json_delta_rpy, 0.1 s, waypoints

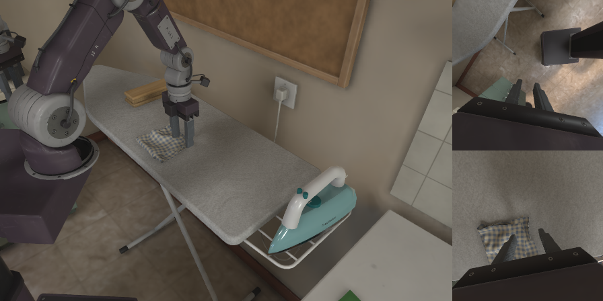R 359 -392 923, 0 1 -100, -69 -72 0, 56. L 413 116 1021, 0 0 -100, -95 33 0, 30. Camera -498 -547 1554, 79 2 -62, 4 -100 2

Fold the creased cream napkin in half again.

{"right": {"position": {"x": 14.5, "y": 32.1, "z": 9.3}, "rotation": {"roll": 4.2, "pitch": 1.7, "yaw": 22.7}, "grip": 0.30}, "left": {"position": {"x": 0.5, "y": 0.6, "z": -0.2}}}
